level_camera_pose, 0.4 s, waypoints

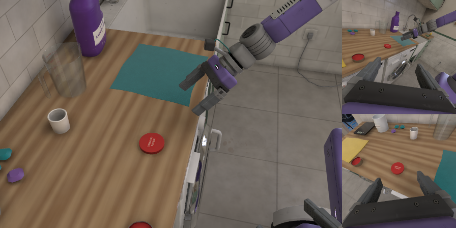R 54 625 665, -73 63 -24, -31 1 95, 94. L 206 564 277, -40 28 87, 90 -9 44, 94. Camera 765, 0 72 69, 100 0 0
R513656416427563476469501595094 L551641319460528587590491544094

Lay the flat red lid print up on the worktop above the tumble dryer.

R489678405433570477468500595094
